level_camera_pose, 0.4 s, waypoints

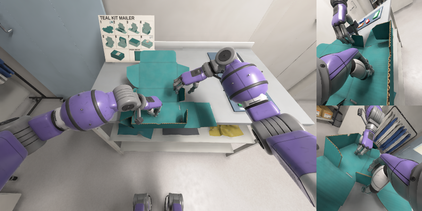R 127 430 395, -17 98 12, -98 -15 -10, 52, tips 15 13 125, 21 80 125, 4 80 125, -13 81 122. L -21 490 297, -2 100 5, -82 1 -58, 0, tips 15 -47 122, 23 -47 124, 6 -47 124, -10 -43 56. Base. Head 0 54. Camera 1327, 0 81 58, 100 0 0
R532607349483598512402485490052t500500500i500500500m500500500r500500500 L495623324498600505418501442000t500500500i500500500m500500500r500500500 B500500500 E500500

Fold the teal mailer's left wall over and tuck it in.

R531609349484598512402485490046t500506500i500495500m500495500r500495500 L494624324497600504419500442000t506468480i494517491m499516490 E501500
